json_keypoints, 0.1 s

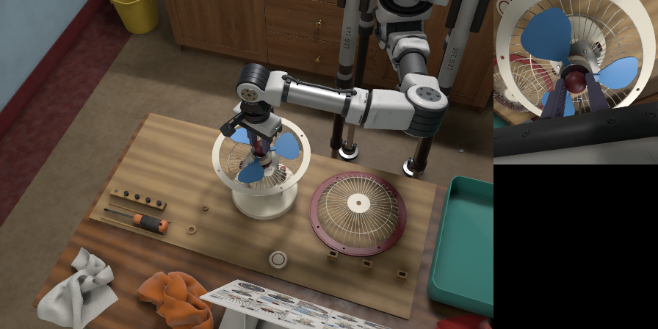R 649 -243 234, 0 0 -100, -28 -96 0, 30. Base. Camera 1351 94 1297, -49 -27 -83, -37 93 -8
{"arm": {"points": [648.8, -243.2, 353.7, 656.4, -218.9, 233.8, 642.1, -266.8, 233.7]}, "base": [0.0, 0.0, 0.000]}

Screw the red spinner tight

{"arm": {"points": [648.7, -242.8, 353.8, 666.5, -226.4, 233.9, 632.0, -259.1, 233.7]}, "base": [0.0, -0.2, 0.000]}
